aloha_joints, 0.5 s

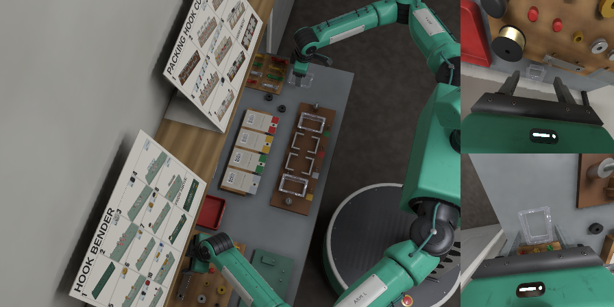R joints 54 59 -64 103 71 -88 40, 552 -361 34, 0 0 -100, -1 100 0, 74. L joints 82 60 -96 92 -120 56 -126, 707 427 84, 50 10 -86, -19 98 0, 74. Torso joints 597. Base. Camera 387 742 1755, 17 -38 -91, -95 -31 -4
[1.428, 1.041, -1.682, 1.602, -2.094, 0.982, -2.191, 0.67, 0.937, 1.035, -1.117, 1.802, 1.241, -1.533, 0.691, 0.67, 0.597, 0.000, 0.000, 0.000]

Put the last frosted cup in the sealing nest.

[1.368, 0.834, -1.656, 1.171, -1.969, 0.850, -2.420, 0.67, 0.937, 1.036, -1.116, 1.804, 1.242, -1.533, 0.692, 0.67, 0.597, 0.000, 0.000, 0.000]
